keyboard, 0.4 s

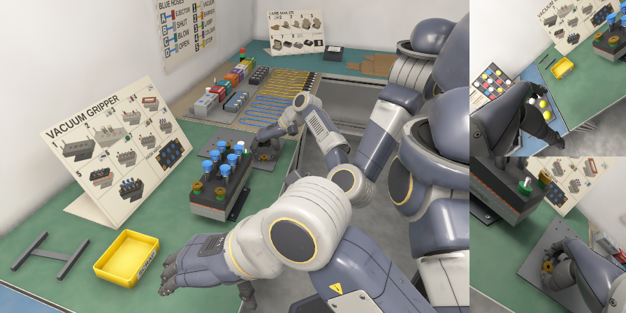R 108 588 834, 0 100 0, -96 0 27, 20, tips 16 33 122, 23 67 124, 6 68 124, -10 40 63, -21 40 57. L -30 411 248, 0 100 0, 92 0 -40, 96, tips 15 12 123, 21 -106 124, 4 -106 125, -13 -107 122, -28 -104 102. Base. Camera 1411, 0 57 82, 100 0 0

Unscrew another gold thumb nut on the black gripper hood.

R> a1 r25 e1 z18 thumb 0 -10 2 index 0 4 0 middle 0 5 1 ring 0 0 1 little 0 0 1
